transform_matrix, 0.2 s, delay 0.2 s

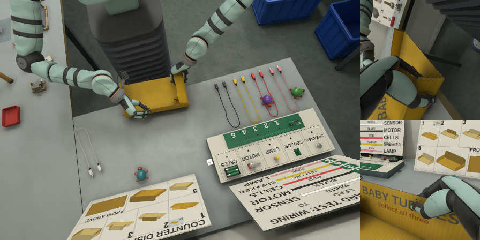R 467 -15 74, 8 71 -70, 100 -8 4, 0, tips 17 36 103, 18 44 106, 4 42 105. L 353 150 32, 32 -1 -95, 9 100 2, 19, tips 13 -14 105, 16 -44 104, 3 -47 105. Base. Camera 816 71 853, -33 4 -94, 27 96 -6
right matrix: 0.025 0.996 0.083 0.467 0.702 -0.077 0.708 -0.015 0.712 0.041 -0.701 0.074; gripper: 0.000; thumb: 0.017 0.036 0.103; index: 0.018 0.044 0.106; middle: 0.004 0.042 0.105
left matrix: -0.943 0.089 0.320 0.353 0.090 0.996 -0.009 0.150 -0.319 0.020 -0.948 0.032; gripper: 0.019; thumb: 0.013 -0.014 0.105; index: 0.016 -0.044 0.104; middle: 0.003 -0.047 0.105
base: 0.000 0.000 0.000

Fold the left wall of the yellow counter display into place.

right matrix: 0.033 0.996 0.078 0.470 0.705 -0.078 0.704 -0.015 0.708 0.032 -0.706 0.069; thumb: 0.018 0.071 0.079; index: 0.015 0.015 0.088; middle: 0.005 0.029 0.097
left matrix: -0.962 0.073 0.262 0.359 0.083 0.996 0.027 0.155 -0.259 0.047 -0.965 0.019; gripper: 0.000; thumb: 0.015 -0.043 0.096; index: 0.017 -0.032 0.098; middle: 0.004 -0.040 0.101
